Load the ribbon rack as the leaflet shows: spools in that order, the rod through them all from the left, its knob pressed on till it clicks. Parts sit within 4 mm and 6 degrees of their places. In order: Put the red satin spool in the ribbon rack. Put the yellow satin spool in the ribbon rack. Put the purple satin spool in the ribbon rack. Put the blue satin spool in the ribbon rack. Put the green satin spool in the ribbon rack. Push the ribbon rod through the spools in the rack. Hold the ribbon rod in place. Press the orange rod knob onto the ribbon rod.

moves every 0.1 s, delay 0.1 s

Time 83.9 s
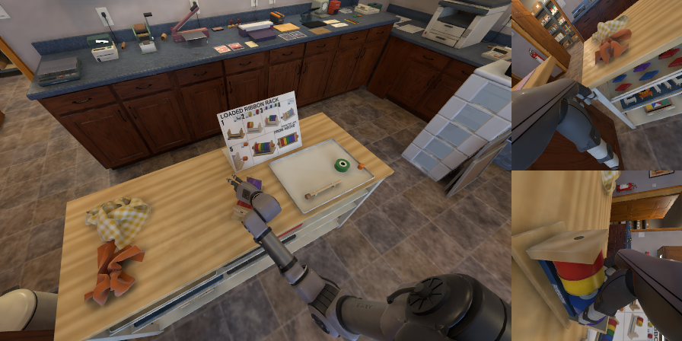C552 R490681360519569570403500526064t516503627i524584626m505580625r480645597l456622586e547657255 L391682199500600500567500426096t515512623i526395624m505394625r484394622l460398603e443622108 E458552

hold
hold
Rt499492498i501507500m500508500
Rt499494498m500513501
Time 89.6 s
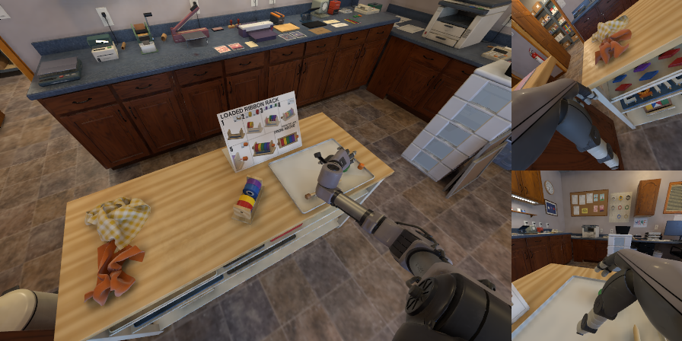C552 R584667399497573568586467539092t514493624i525599625m505600625r480645597l456622586e604634285 L391682199500600500567500426096t515512623i526395624m505394625r484394622l460398603e443622108 E458552

R529506505501513512500
R525508505501510511500
R522510505501508508500
R519514504500506505500
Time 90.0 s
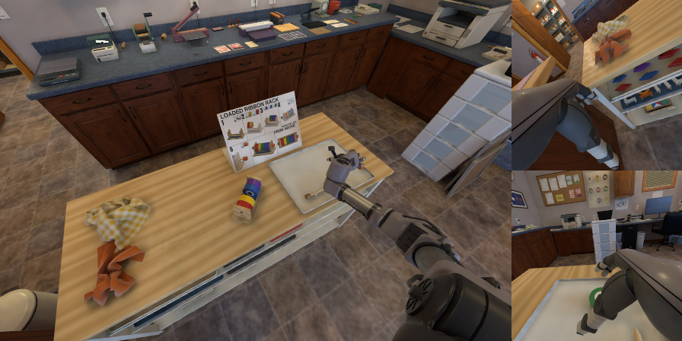C552 R597669402496571570596484522092t514493624i525599625m505600625r480645597l456622586e607630288 L391682199500600500567500426096t515512623i526395624m505394625r484394622l460398603e443622108 E458552

R514517502500503503500
R514519501500502502500
R514518501
R511513501500501501500
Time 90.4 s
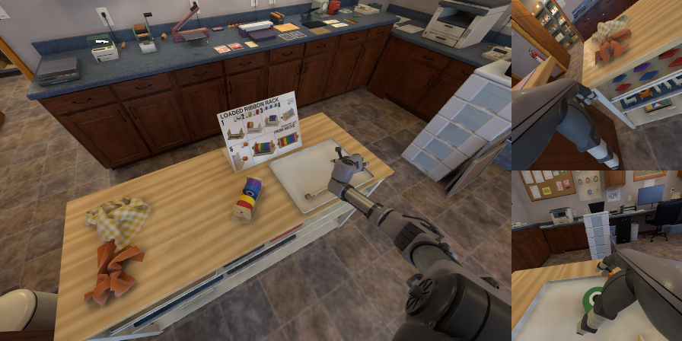C552 R606677403496570571599492514092t514493624i525599625m505600625r480645597l456622586e605631289 L391682199500600500567500426096t515512623i526395624m505394625r484394622l460398603e443622108 E458552

R506508501
R503504501
R501501500
hold
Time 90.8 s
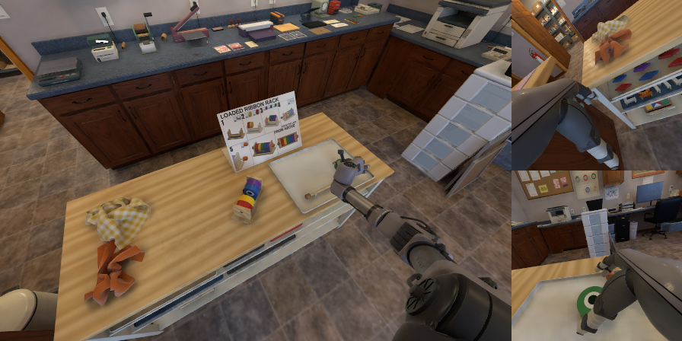C552 R609681404496570571599493513092t514493624i525599625m505600625r480645597l456622586e604632289 L391682199500600500567500426096t515512623i526395624m505394625r484394622l460398603e443622108 E458552

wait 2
R499502500
R499505500
R499506500
R500505501
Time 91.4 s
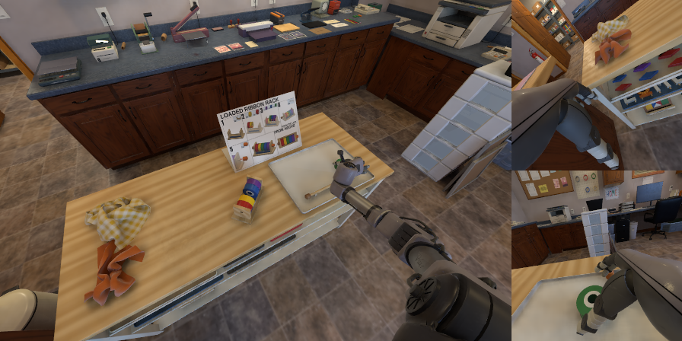C552 R609682404496570571599493513092t514493624i525599625m505600625r480645597l456622586e603633289 L391682199500600500567500426096t515512623i526395624m505394625r484394622l460398603e443622108 E458552

R500505501
R500505500
R500507499
R500507500
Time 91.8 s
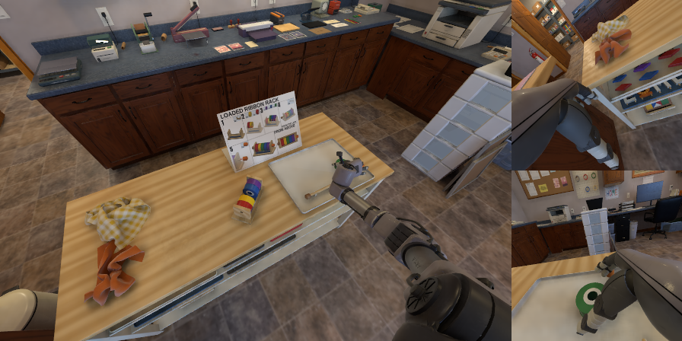C552 R609684404496570571599493513092t514493624i525599625m505600625r480645597l456622586e601634289 L391682199500600500567500426096t515512623i526395624m505394625r484394622l460398603e443622108 E458552

R500506501
R500506501
R500506500
R499506500
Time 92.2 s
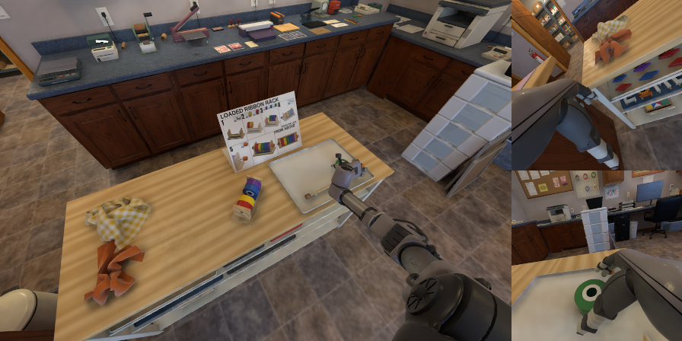C552 R609687404496570571599493513092t514493624i525599625m505600625r480645597l456622586e598635289 L391682199500600500567500426096t515512623i526395624m505394625r484394622l460398603e443622108 E458552

R499506501
R499506501
R499505500
R500505500
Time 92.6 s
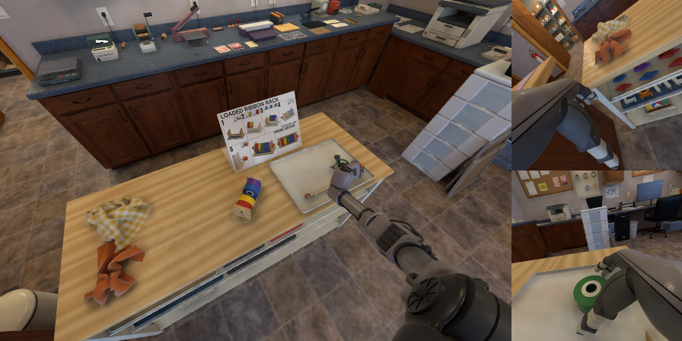C552 R608690404496570571599493513092t514493624i525599625m505600625r480645597l456622586e596636290 L391682199500600500567500426096t515512623i526395624m505394625r484394622l460398603e443622108 E458552

hold
hold
hold
hold
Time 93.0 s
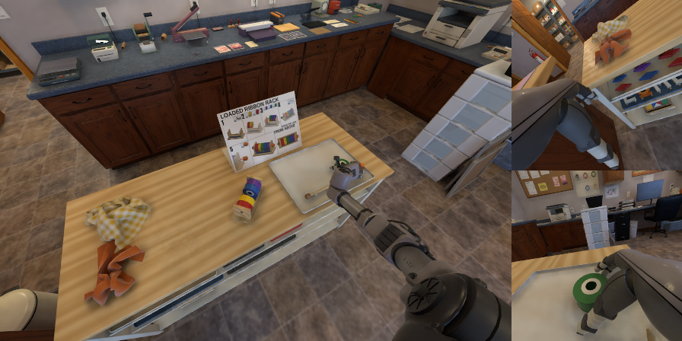C552 R608691404496570571599493513092t514493624i525599625m505600625r480645597l456622586e595637290 L391682199500600500567500426096t515512623i526395624m505394625r484394622l460398603e443622108 E458552

Rt500499499i499493501m500487500
Rt501508501i499492501
Rt502520504i499492501m500488500
Rt502520504i499494500m500494500
Rt502514502
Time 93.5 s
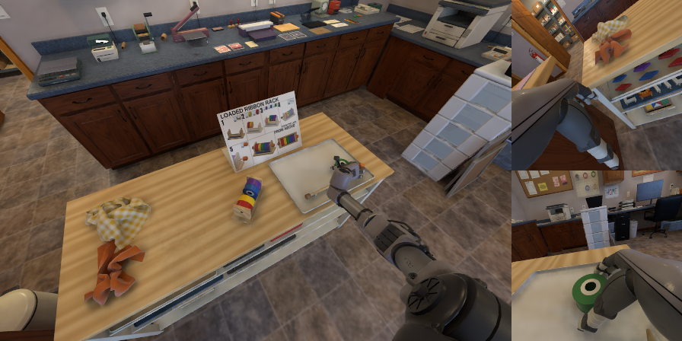C552 R608691404496570571599493513079t515497624i525593626m505589625r480645597l456622586e595637290 L391682199500600500567500426096t515512623i526395624m505394625r484394622l460398603e443622108 E458552

Rt501505501i500496500m500497500
Rt500502501i500495500m500495500
Rm500493500
Rm500493499
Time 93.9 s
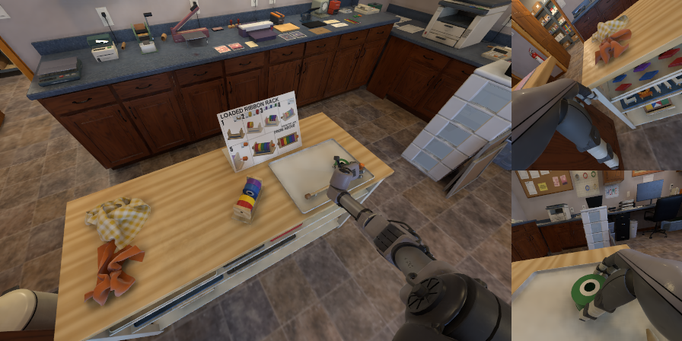C552 R608691404496570571599493513065t517508628i524589626m505586625r480645597l456622586e595637290 L391682199500600500567500426096t515512623i526395624m505394625r484394622l460398603e443622108 E458552

Rt500505500i500498500m500493499
Rm500494499
Rm500496499
Ri499493499m500502500
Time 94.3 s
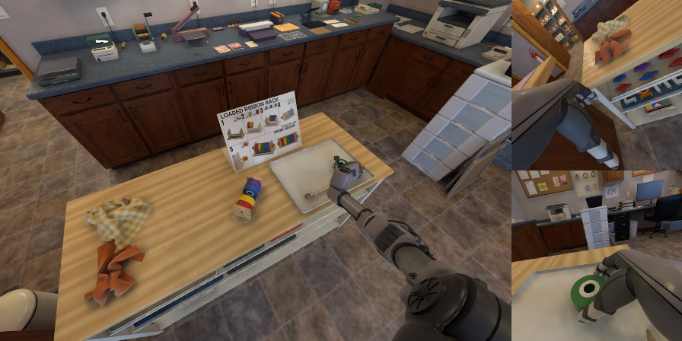C552 R608691404496570571599493513064t517506627i524587626m505583625r480645597l456622586e595637290 L391682199500600500567500426096t515512623i526395624m505394625r484394622l460398603e443622108 E458552

Ri499489499m500503500
Rm500504501
Ri499491500m500502500
Rt501508501m500499500
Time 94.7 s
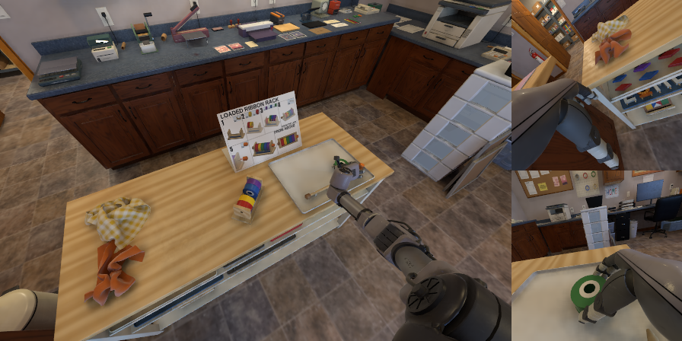C552 R608691404496570571599493513066t516505627i524585625m505586626r480645597l456622586e595637290 L391682199500600500567500426096t515512623i526395624m505394625r484394622l460398603e443622108 E458552

hold
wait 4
Rt499496498i499489500m500491500
Rm500492501
Rt500498498i499491499m500492500
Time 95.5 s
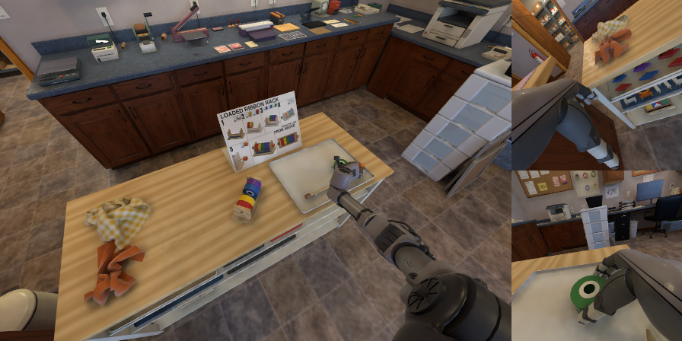C552 R608691404496570571599493513065t516503627i524583626m505583626r480645597l456622586e595637290 L391682199500600500567500426096t515512623i526395624m505394625r484394622l460398603e443622108 E458552

Rt501504500i500496500m500492500
Rt501505499m500491499
Rt501506499m500491499
Ri500498500m500491499
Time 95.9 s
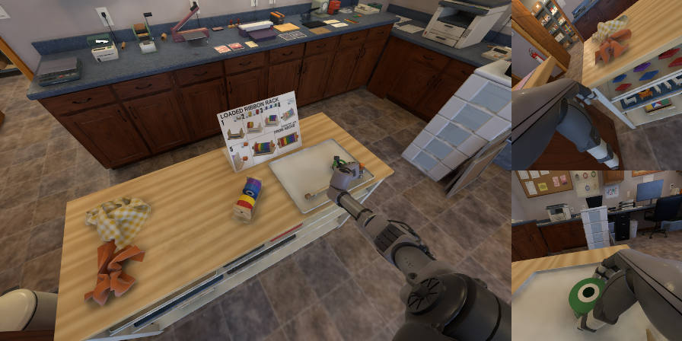C552 R608691404496570571599493513065t516497624i523578626m505575626r480645597l456622586e595637290 L391682199500600500567500426096t515512623i526395624m505394625r484394622l460398603e443622108 E458552

hold
Ri500497500
Ri500495500
Ri499493499
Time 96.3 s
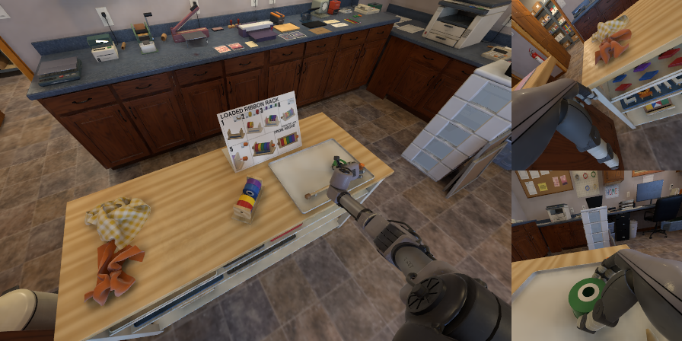C552 R608691404496570571599492513063t517497623i523577626m505574627r480645597l456622586e595637290 L391682199500600500567500426096t515512623i526395624m505394625r484394622l460398603e443622108 E458552

Ri499492499
hold
R499497500i499492499
R499493500
R498487500
R498482500
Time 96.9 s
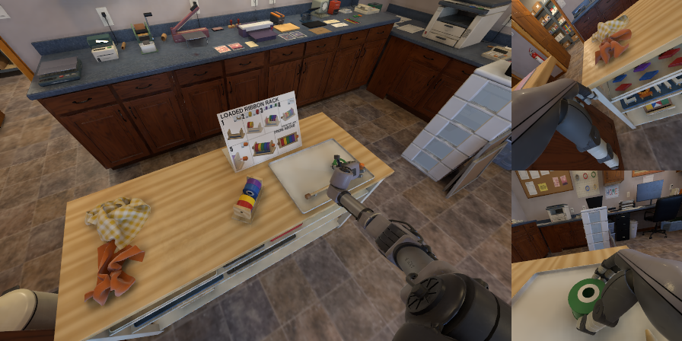C552 R608689404496570571599493513063t517496623i523576626m505573627r480645597l456622586e596636290 L391682199500600500567500426096t515512623i526395624m505394625r484394622l460398603e443622108 E458552

R496478500500499500500
R493478499500498499500
R488480499499496496500
R483482498499493493500
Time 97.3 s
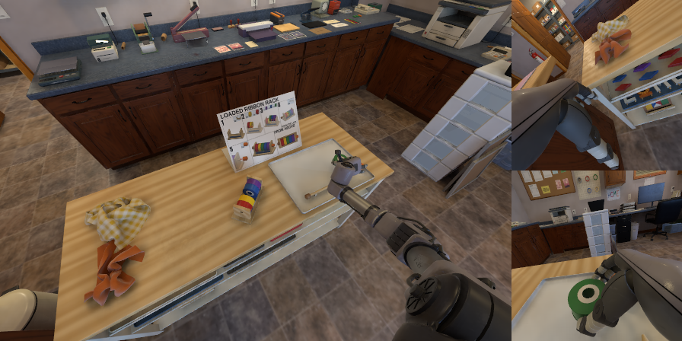C552 R605680404496571571598491515064t516495623i523575626m505572627r480645597l456622586e602633289 L391682199500600500567500426096t515512623i526395624m505394625r484394622l460398603e443622108 E458552

R478484498499490490500
R474486497499488488500
R470487497499487487500
R468487497499487487500
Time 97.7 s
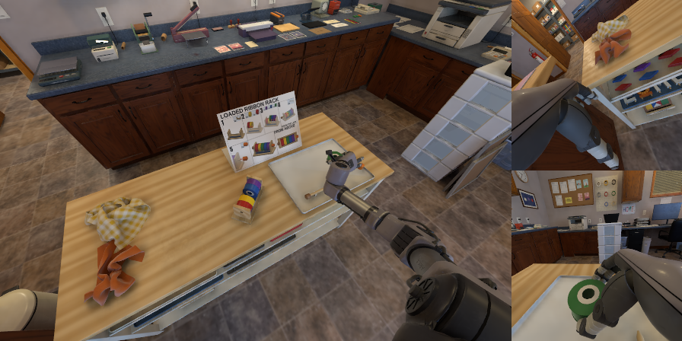C552 R595673403496573569592476530064t516494622i523574626m505571627r480645597l456622586e604633287 L391682199500600500567500426096t515512623i526395624m505394625r484394622l460398603e443622108 E458552

R469486497498487488500
R470486496498487487500
R470486496499487487500
R470486496499487488500
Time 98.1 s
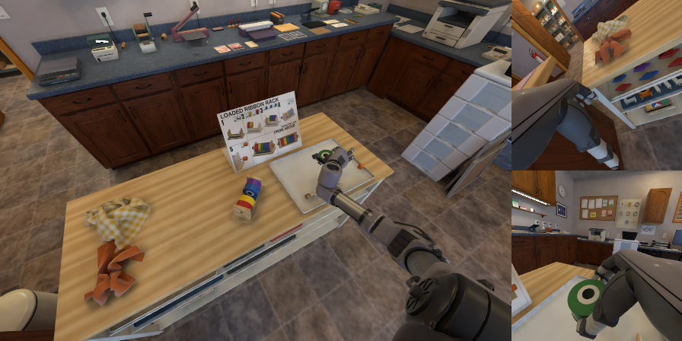C552 R582667401498575566578460548064t516493622i523574626m505571627r480645597l456622586e602635286 L391682199500600500567500426096t515512623i526395624m505394625r484394622l460398603e443622108 E458552

R469485496499487488500
R470486497499487487500
R472489494499487487500
R473492490498487488500
